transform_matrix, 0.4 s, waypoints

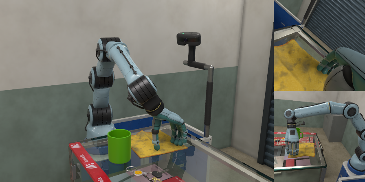R 237 647 918, -1 1 -100, -99 -15 1, 66, tips 18 14 148, 25 98 149, 5 98 149, -15 99 145, -33 101 130. Camera 804 1464 1370, -46 -85 -25, -88 48 0
matrix: 0.146 -0.989 -0.014 0.237 -0.989 -0.146 0.007 0.647 -0.009 0.013 -1.000 0.918; gripper: 0.066; thumb: 0.018 0.014 0.148; index: 0.025 0.098 0.149; middle: 0.005 0.098 0.149; ring: -0.015 0.099 0.145; little: -0.033 0.101 0.130

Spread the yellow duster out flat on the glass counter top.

matrix: 0.413 -0.911 -0.014 0.222 -0.911 -0.413 -0.001 0.684 -0.005 0.013 -1.000 0.918; middle: 0.005 0.097 0.149
